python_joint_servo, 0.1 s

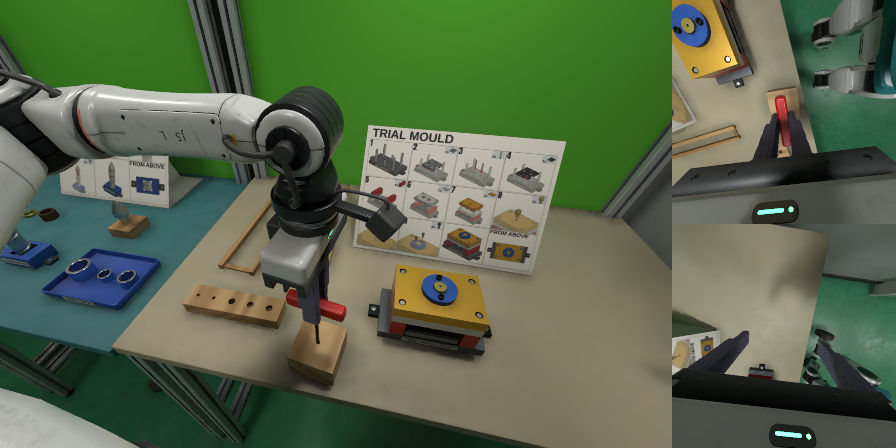R joints 113 56 -98 89 -77 102 -66, 481 -341 224, 0 0 -100, -99 -16 0, 128. L joints 102 43 -89 124 -78 93 -6, 347 144 155, 0 0 -100, -100 -4 0, 17. Torso joints 373. Base. Camera 149 32 502, 71 29 -64, 38 -93 0
right.servo_j([1.968, 0.978, -1.704, 1.557, -1.350, 1.772, -1.149])
right.gripper.move(0.128)
left.servo_j([1.779, 0.746, -1.558, 2.172, -1.359, 1.616, -0.103])
left.gripper.move(0.017)
torso.move(0.373)
base.move(0.000, 0.000, 0.000)

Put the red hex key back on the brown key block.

left.servo_j([1.767, 0.747, -1.566, 2.173, -1.376, 1.607, -0.104])
left.gripper.move(0.000)
